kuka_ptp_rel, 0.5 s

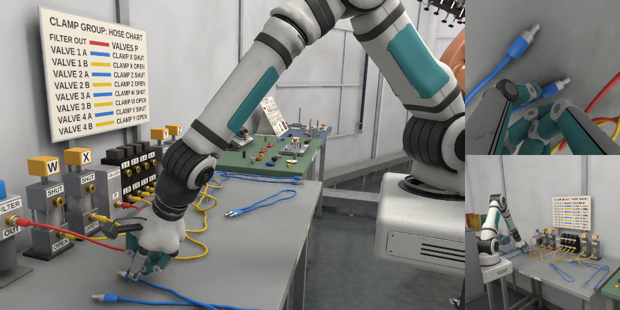R joints -38 34 108 -46 22 156, 574 323 28, 45 2 -89, 22 -97 9, 23, tips 0 -16 147, -20 6 93, 15 21 146, -9 14 147, 12 4 125. Torso joints 670. Base. Camera 159 806 393, 40 -89 -22, -91 -41 1

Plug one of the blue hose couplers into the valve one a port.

PTP_REL {A1 -0.07, A2 0.99, A3 -0.17, A4 -1.56, A5 -0.52, A6 1.74}
GRIP(22.8)
